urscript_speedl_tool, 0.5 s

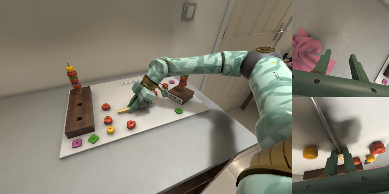R -64 373 393, -58 79 -19, 32 1 -95, 15. L -548 152 97, -28 90 32, 74 -1 67, 44. Base. Head -37 39. Camera 402, 0 62 78, 100 0 0

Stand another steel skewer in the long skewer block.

speedl(in_tool([-0.051, -0.007, -0.033, -0.19, 0.33, -0.29]), a=5) # right
rq_move(255) # right
speedl(in_tool([0.000, 0.000, 0.000, 0.00, 0.00, 0.00]), a=5) # left
rq_move(154) # left
set_base([0.000, 0.000, 0.000])
set_head([0.00, 0.00])
